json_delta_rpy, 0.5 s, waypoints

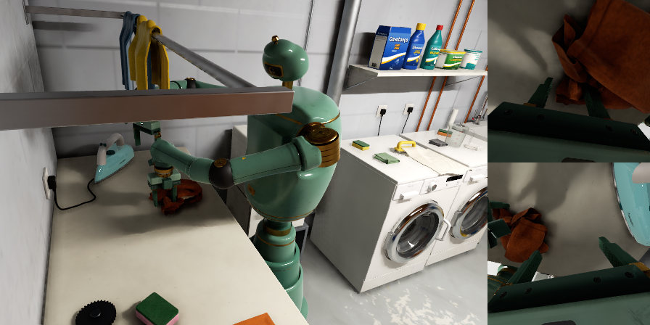R 490 -297 1073, 0 0 -100, 51 -86 0, 110. L 467 -97 931, 0 1 -100, -100 -9 0, 60. Base. Camera 686 967 1638, -41 -80 -44, -91 41 9

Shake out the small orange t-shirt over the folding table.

{"right": {"position": {"x": 0.0, "y": -0.1, "z": -0.1}}, "left": {"position": {"x": -0.3, "y": 0.8, "z": -17.3}, "rotation": {"roll": 0.0, "pitch": -0.1, "yaw": 0.0}}, "base": {"forward": 0.2, "left": 0.0, "turn_left": 0.0}}
